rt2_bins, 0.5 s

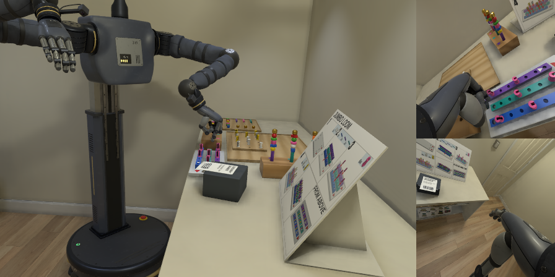R 414 -400 351, 0 0 -100, 98 -18 0, 96, tips 15 -30 113, 21 123 113, 4 124 114, -13 124 110, -29 118 91. L 489 136 82, 0 0 -100, -69 -72 0, 0, tips 21 -44 80, 17 -49 125, 6 -43 75, -10 -40 66, -22 -38 60. Base. Camera 1311 -761 410, -66 70 -26, 72 69 4

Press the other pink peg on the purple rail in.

0 128 128 128 128 128 128 0 128 128 128 128 128 128 128 128 128 128 128 128 128 128 128 139 138 129 128 128 128 255 128 128 128 128 128 128 128 128 128 128 128 128 128 128 128 128 128 128
